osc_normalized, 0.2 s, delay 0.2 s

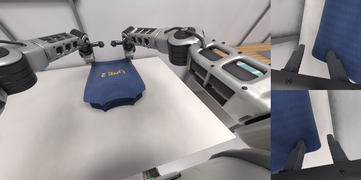R 735 -113 104, 58 1 -81, 81 1 58, 45. L 737 115 104, 58 1 -82, -82 -1 -58, 45. Base. Head -14 46. Camera 118 -20 405, 68 -17 -72, -25 -97 0

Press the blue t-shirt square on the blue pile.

[0.000, 0.000, 0.000, 0.000, 0.000, 0.000, 0.18, 0.000, 0.000, 0.003, 0.000, 0.000, 0.000, 0.17, 0.000, 0.000, 0.000, 0.000, 0.000]
